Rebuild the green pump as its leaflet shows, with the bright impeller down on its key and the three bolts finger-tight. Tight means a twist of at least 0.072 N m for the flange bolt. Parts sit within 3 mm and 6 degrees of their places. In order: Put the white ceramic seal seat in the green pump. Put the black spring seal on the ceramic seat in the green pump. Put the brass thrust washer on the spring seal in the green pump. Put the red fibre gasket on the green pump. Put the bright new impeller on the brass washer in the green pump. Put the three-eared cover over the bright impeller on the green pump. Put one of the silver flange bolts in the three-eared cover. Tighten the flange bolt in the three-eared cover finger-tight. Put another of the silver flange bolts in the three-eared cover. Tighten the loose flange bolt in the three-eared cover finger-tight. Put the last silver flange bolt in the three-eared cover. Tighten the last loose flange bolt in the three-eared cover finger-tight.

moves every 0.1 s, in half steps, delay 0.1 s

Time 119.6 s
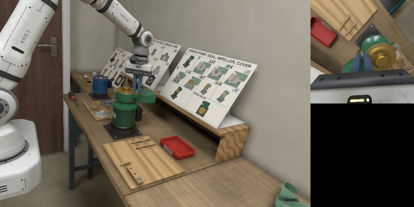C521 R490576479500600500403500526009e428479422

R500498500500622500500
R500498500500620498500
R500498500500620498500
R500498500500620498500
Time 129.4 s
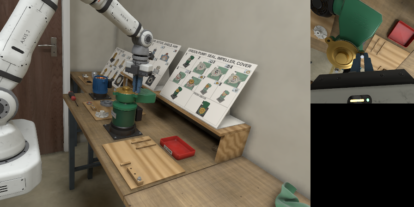C521 R490576479500600500589500455009e428479422

R500498500500500500514
R500498500500500500509
hold
hold
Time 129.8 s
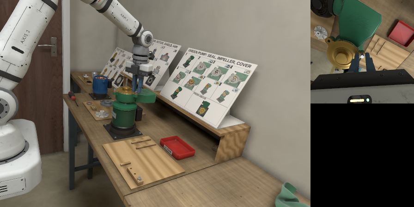C521 R490576479500600500589500455021e428479422

R500498498
R500484498500496500500
R499470494500488500500
R502460478500472500500
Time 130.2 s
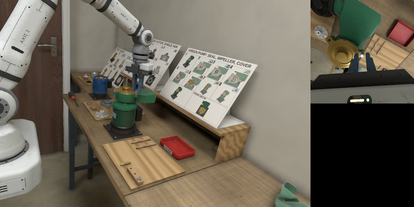C521 R490574479500600500590500457018e427479421

R506462455500454500506
R513484424500436500500
R517508402500424500500
R518532390500416502500
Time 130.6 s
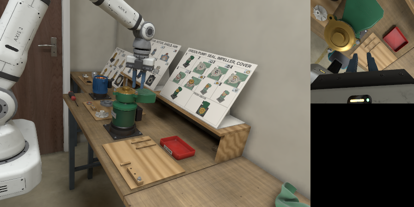C521 R492569468501600500600499490024e424476416

R517544388500408502500
R518552390500400500500
R518558394498394500500
R516560396498390500500
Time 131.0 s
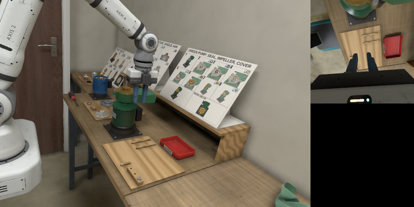C521 R496578446500600501585499552024e424474408

R516564398500388502500
R516566398500386502500
R516568398500386500500
R517570400500390500500
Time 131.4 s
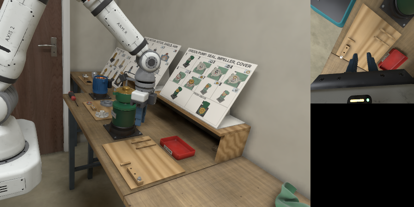C521 R500593423500600501515499599024e431476402

R515572402500394500500
R515574404500398500500
R514572410500404500500
R513566422500414498500
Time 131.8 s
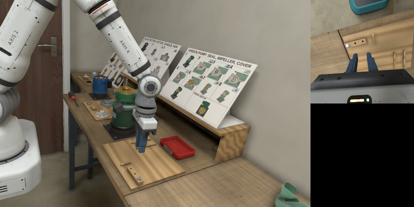C521 R503607404499600501447499585024e441480396

R512558439498422498500
R506544459498434498500
R504532478500446500500
R501516492500468500500
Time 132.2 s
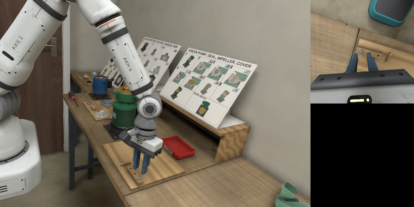C521 R504616395500600500416500555024e447484393

R502506498
hold
hold
R500502500
R500506500
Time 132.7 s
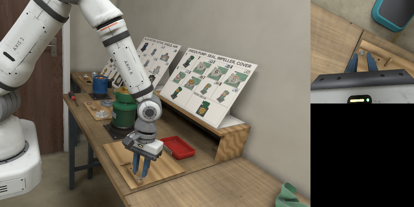C521 R505618394500600500412500547024e449485392

R502510502
R502512502500502500500
R502512502
R500512500
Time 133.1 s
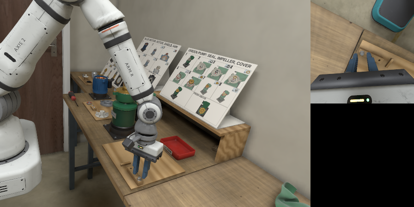C521 R505620394500600500412500547024e451486392

R500512500
R500512500
R500510500500500500476
hold
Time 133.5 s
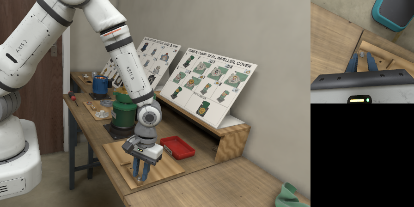C521 R505622394499600500412500548024e452487392

hold
hold
hold
hold
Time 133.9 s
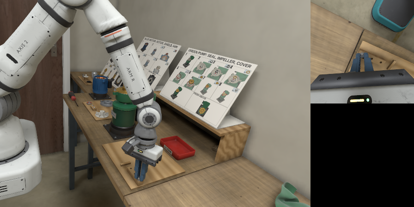C521 R505623394500600500412500548009e453488392

hold
R500482500
R498462502
R495432515500490500500
R491414533500476500500
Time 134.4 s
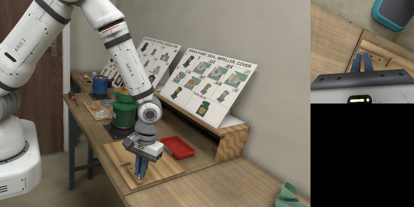C521 R505616395500600500411500546009e448484393

R486402560500460500500
R478404582500448500500
R475408597500438502500
R474414605500432502500
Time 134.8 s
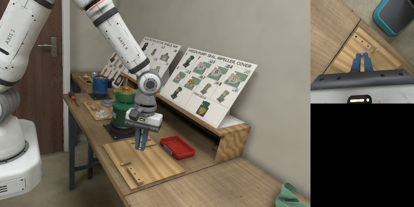C521 R501597410500600499401500514009e433476398

R474420609500424502500
R470426611502418502500
R471428613502414502500
R471432615502410502500
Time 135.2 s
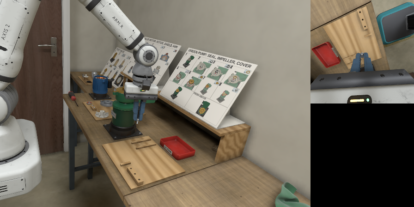C521 R495583429500600499406500467009e424474402

R471436619500408500500
R471440621502406500500
R470444623502406502500
R470448625502408502500
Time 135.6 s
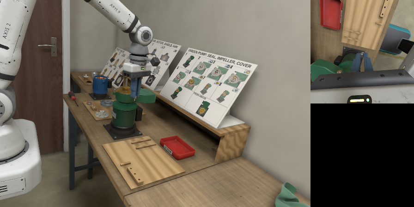C521 R489570453501600499444500417009e419473406

R468456628500410502500
R468464630500412502500
R466478632500418502500
R468494630502424502500
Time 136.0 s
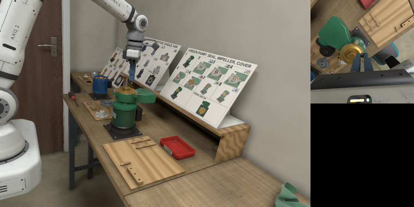C521 R482561482500600499510499400009e420476418

R472524609502430500500
R482546580502438500500
R490552545502448500500
R496542518502458502500
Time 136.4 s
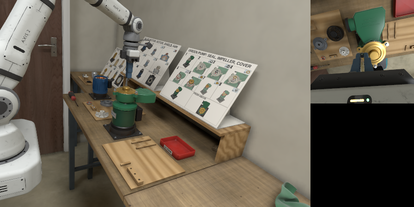C521 R477566498501600500548499412009e422479427

R498526502500474502500
R500510500500490500500
hold
hold
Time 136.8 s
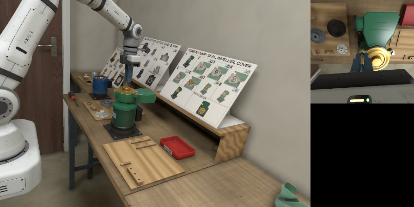C521 R477571499500600500561500421009e424481430

hold
hold
R496504498
R494508499
R496512498
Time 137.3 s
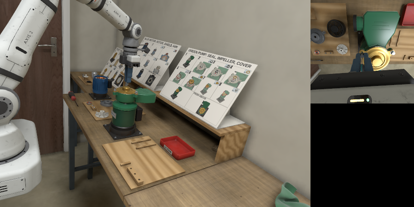C521 R477571499500600500561500421009e424481430

R498512498
R500512498
R500512500
R500512500
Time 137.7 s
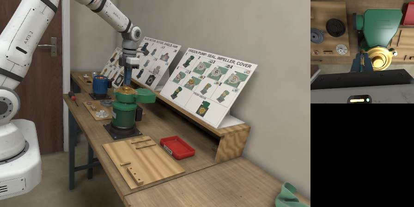C521 R476574499500600500561500421009e424481430

R500510500
hold
hold
R498508500
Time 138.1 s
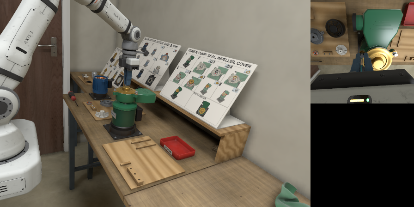C521 R477575499501600500561499421009e424481430

hold
R496506500
hold
R498506500
R498508500
hold
R500506500
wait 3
R498508500
R498508498
R498506500
R498506502
